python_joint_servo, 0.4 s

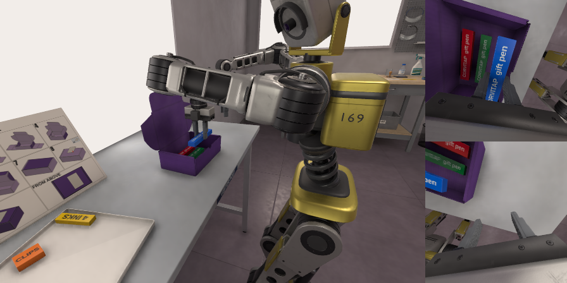R joints 118 58 -119 112 102 -81 14, 406 -262 162, 0 0 -100, 59 -81 0, 64. L joints 100 4 -105 85 102 -77 -10, 419 -49 118, 0 0 -100, -100 -3 0, 29. Torso joints 444. Base. Camera 10 643 438, 42 -82 -40, -90 -44 -3
right.servo_j([2.066, 1.015, -2.070, 1.958, 1.783, -1.413, 0.236])
right.gripper.move(0.064)
left.servo_j([1.748, 0.068, -1.824, 1.485, 1.773, -1.351, -0.168])
left.gripper.move(0.029)
torso.move(0.444)
base.move(0.000, 0.000, 0.000)

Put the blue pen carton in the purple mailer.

left.servo_j([1.661, 0.054, -1.874, 1.465, 1.697, -1.287, -0.161])
left.gripper.move(0.021)
